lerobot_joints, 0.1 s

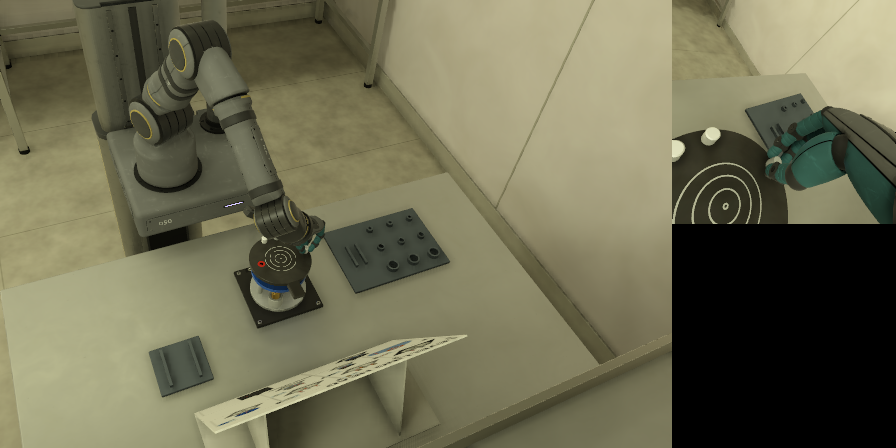R joints -25 25 -13 107 -132 -66 58, 390 192 124, -3 -1 -100, -33 95 1, 3, tips 13 31 104, 21 47 105, 5 47 105. Torso joints 592. Base. Camera 1064 -196 1085, -55 37 -75, 44 89 12
{"j1.pos": -25.3, "j2.pos": 24.7, "j3.pos": -13.0, "j4.pos": 106.6, "j5.pos": -132.3, "j6.pos": -65.5, "j7.pos": 57.6, "grip.pos": 4, "thumb_x.pos": 12.8, "thumb_y.pos": 31.1, "thumb_z.pos": 104.3, "index_x.pos": 20.6, "index_y.pos": 47.0, "index_z.pos": 105.1, "middle_x.pos": 5.2, "middle_y.pos": 47.1, "middle_z.pos": 105.0, "t1.pos": 592.1, "forward.pos": 0.0, "left.pos": 0.0, "turn_left.pos": 0.0}

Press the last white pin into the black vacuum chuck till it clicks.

{"j1.pos": -25.4, "j2.pos": 25.3, "j3.pos": -13.1, "j4.pos": 106.8, "j5.pos": -132.4, "j6.pos": -65.0, "j7.pos": 57.5, "grip.pos": 0, "thumb_x.pos": 13.2, "thumb_y.pos": 42.0, "thumb_z.pos": 100.8, "index_x.pos": 19.2, "index_y.pos": 41.6, "index_z.pos": 103.2, "middle_x.pos": 4.8, "middle_y.pos": 41.5, "middle_z.pos": 102.8, "t1.pos": 591.8, "forward.pos": 0.0, "left.pos": -0.1, "turn_left.pos": 0.0}
